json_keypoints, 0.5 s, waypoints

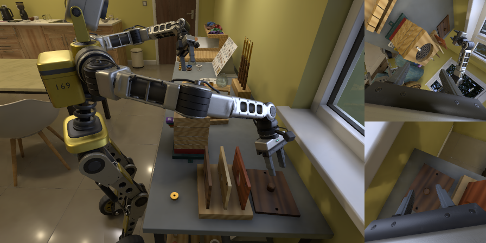R 520 -568 130, 8 -47 -88, -99 -16 -1, 54. L 460 -27 357, -23 -69 -69, 13 -72 68, 75. Base. Camera -11 -851 653, 39 74 -55, 88 -47 0
{"right": {"points": [509.9, -511.3, 235.5, 556.4, -561.9, 130.5, 483.8, -573.4, 129.7]}, "left": {"points": [488.0, 55.3, 439.6, 466.0, -61.8, 389.9, 454.0, 6.8, 324.9]}, "base": [0.0, 0.0, 0.000]}

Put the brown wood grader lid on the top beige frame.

{"right": {"points": [514.3, -506.4, 134.9, 562.7, -557.8, 31.1, 490.6, -572.5, 30.8]}, "left": {"points": [488.0, 55.4, 439.5, 465.8, -61.7, 389.8, 453.8, 6.9, 324.8]}}
